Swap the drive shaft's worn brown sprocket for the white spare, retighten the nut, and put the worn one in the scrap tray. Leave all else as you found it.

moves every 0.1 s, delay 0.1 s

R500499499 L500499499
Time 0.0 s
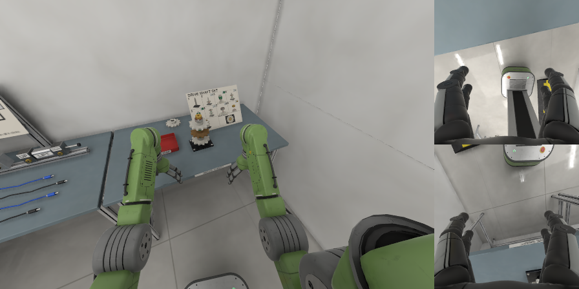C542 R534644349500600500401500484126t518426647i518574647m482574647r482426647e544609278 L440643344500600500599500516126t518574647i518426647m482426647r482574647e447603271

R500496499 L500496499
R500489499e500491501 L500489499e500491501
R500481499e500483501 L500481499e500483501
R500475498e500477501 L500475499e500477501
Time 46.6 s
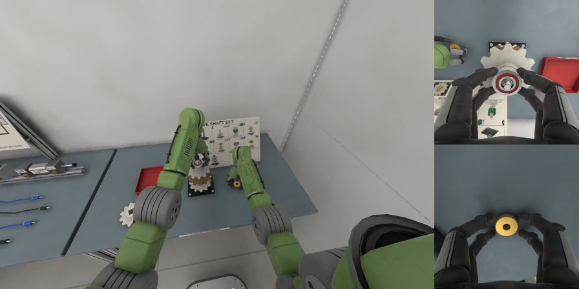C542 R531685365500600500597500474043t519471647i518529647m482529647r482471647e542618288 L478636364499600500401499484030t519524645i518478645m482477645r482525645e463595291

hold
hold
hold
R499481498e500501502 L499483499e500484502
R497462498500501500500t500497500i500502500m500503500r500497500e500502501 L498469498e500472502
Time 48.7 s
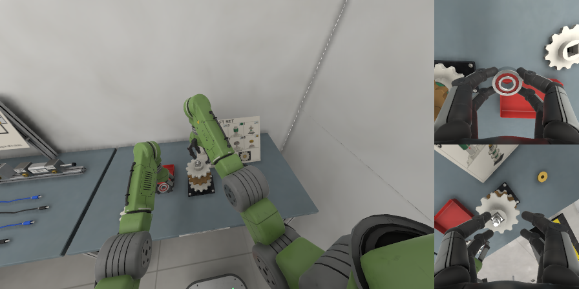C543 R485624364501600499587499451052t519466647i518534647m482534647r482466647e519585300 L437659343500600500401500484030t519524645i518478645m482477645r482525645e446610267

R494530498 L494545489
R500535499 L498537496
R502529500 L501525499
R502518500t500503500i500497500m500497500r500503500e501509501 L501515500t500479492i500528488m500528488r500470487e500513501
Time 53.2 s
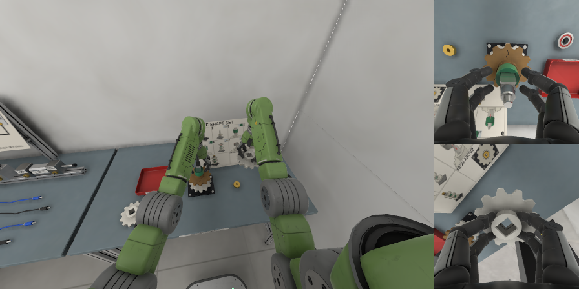C543 R541629369501600500586499449033t519476645i518525646m482524645r482476645e545591296 L478647364499600499401499484049t518533647i518468647m482468647r482533646e463601290

L499508498t500492500i500508500m500509500r500492500
L499503499t500488500i500512500m500512500r500488500
Lt500492500i500508500m500508500r500492500
Lt500493498i500511497m500511497r500489497
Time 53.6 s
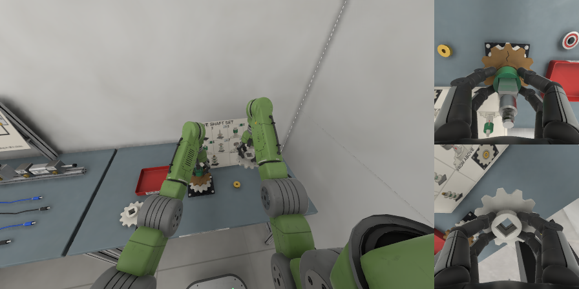C543 R541629369501600500586499449033t519476645i518525646m482524645r482476645e545591296 L478651364499600500401499484031t518524647i518476647m482476647r482525647e463604290

L500499498t500483493i500525490m500526489r500474490
Lt500476489i500533483m500535482r500466483
Lt500480491i500528487m500529486r500471487
Lt499482492i500525489m500527488r500473488
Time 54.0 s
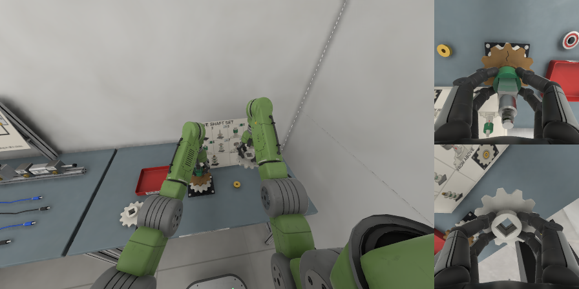C543 R541629369501600500586499449033t519476645i518525646m482524645r482476645e545591295 L478651364499600500401499484026t519521646i518479645m482479646r482522646e463604289

Li500526489
Lr500472488
R499499498
hold
hold
Ri501460479m501462481r501538481
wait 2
L500483498
L500467498
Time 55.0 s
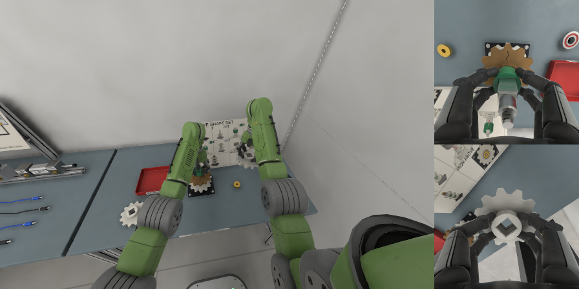C543 R541629369501600500586499449033t519476645i518525646m482524645r482476645e545591295 L478651364499600500401499484026t519521646i518479645m482479646r482522646e463604289

L500457498t499480492i500528488m500529487r500470487
L500456498t499477490i500531485m500533484r500467484
Ri501460479m501462481r501538481 L499457499t499474488i500535482m500536481r500463481
Ri501460479m501462481r501538481 L498460498t499473487i500537480m500538479r500461479
